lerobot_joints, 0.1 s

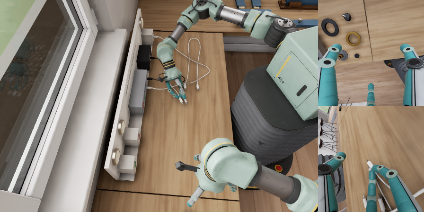R joints 90 57 -117 88 -50 65 -115, 474 -234 760, -9 75 -66, 8 -65 -75, 48, tips 0 -73 147, 7 8 149, -9 9 150. L joints 115 35 -102 76 -112 120 -90, 561 242 991, 0 0 -100, 0 -100 0, 142, tips 0 82 147, 71 -41 147, -71 -41 147. Torso joints 231. Base. Camera 716 338 1690, -11 -50 -86, -96 29 -4
{"right_j1.pos": 90.1, "right_j2.pos": 57.3, "right_j3.pos": -116.8, "right_j4.pos": 87.8, "right_j5.pos": -49.7, "right_j6.pos": 64.9, "right_j7.pos": -115.0, "right_grip.pos": 34, "right_thumb_x.pos": 0.0, "right_thumb_y.pos": -72.9, "right_thumb_z.pos": 146.6, "right_index_x.pos": 7.1, "right_index_y.pos": 8.0, "right_index_z.pos": 148.9, "right_middle_x.pos": -8.5, "right_middle_y.pos": 8.6, "right_middle_z.pos": 149.8, "left_j1.pos": 115.1, "left_j2.pos": 34.7, "left_j3.pos": -102.1, "left_j4.pos": 76.5, "left_j5.pos": -111.7, "left_j6.pos": 120.0, "left_j7.pos": -90.1, "left_grip.pos": 100, "left_thumb_x.pos": 0.0, "left_thumb_y.pos": 82.0, "left_thumb_z.pos": 146.6, "left_index_x.pos": 71.1, "left_index_y.pos": -41.0, "left_index_z.pos": 146.5, "left_middle_x.pos": -71.1, "left_middle_y.pos": -41.1, "left_middle_z.pos": 146.5, "t1.pos": 230.9, "forward.pos": 0.0, "left.pos": 0.0, "turn_left.pos": 0.0}

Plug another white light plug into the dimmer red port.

{"right_j1.pos": 88.1, "right_j2.pos": 57.3, "right_j3.pos": -113.7, "right_j4.pos": 89.8, "right_j5.pos": -46.1, "right_j6.pos": 57.9, "right_j7.pos": -112.2, "right_grip.pos": 23, "right_thumb_x.pos": 0.0, "right_thumb_y.pos": -72.7, "right_thumb_z.pos": 147.0, "right_index_x.pos": -3.2, "right_index_y.pos": 6.3, "right_index_z.pos": 144.2, "right_middle_x.pos": 4.0, "right_middle_y.pos": 5.8, "right_middle_z.pos": 144.3, "left_j1.pos": 115.1, "left_j2.pos": 34.7, "left_j3.pos": -102.1, "left_j4.pos": 76.5, "left_j5.pos": -111.7, "left_j6.pos": 120.0, "left_j7.pos": -90.1, "left_grip.pos": 100, "left_thumb_x.pos": 0.0, "left_thumb_y.pos": 82.0, "left_thumb_z.pos": 146.6, "left_index_x.pos": 71.1, "left_index_y.pos": -41.0, "left_index_z.pos": 146.5, "left_middle_x.pos": -71.1, "left_middle_y.pos": -41.1, "left_middle_z.pos": 146.5, "t1.pos": 230.9, "forward.pos": 0.1, "left.pos": 0.0, "turn_left.pos": 0.0}
